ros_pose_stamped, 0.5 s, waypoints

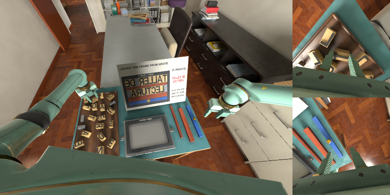R 404 -300 130, 0 0 -100, 0 -100 0, 50. L 479 427 34, 0 0 -100, 78 -63 0, 41. Base. Camera 114 9 654, 56 8 -83, 13 -99 0
right_pose: {position: {x: 0.4043, y: -0.2996, z: 0.1298}, orientation: {x: 1.000, y: 0.000, z: 0.000, w: 0.000}}
right_gripper: {position: 0.0496}
left_pose: {position: {x: 0.4789, y: 0.4270, z: 0.0344}, orientation: {x: -0.903, y: -0.429, z: -0.002, w: 0.000}}
left_gripper: {position: 0.0410}
base: {forward: 0.0000, left: 0.0000, turn_left: 0.000}

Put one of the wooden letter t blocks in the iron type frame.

right_pose: {position: {x: 0.4042, y: -0.2995, z: 0.1298}, orientation: {x: 1.000, y: 0.000, z: 0.000, w: 0.000}}
left_pose: {position: {x: 0.4790, y: 0.4260, z: 0.0491}, orientation: {x: -0.903, y: -0.429, z: -0.001, w: 0.000}}
left_gripper: {position: 0.0311}
base: {forward: 0.0001, left: 0.0001, turn_left: 0.000}
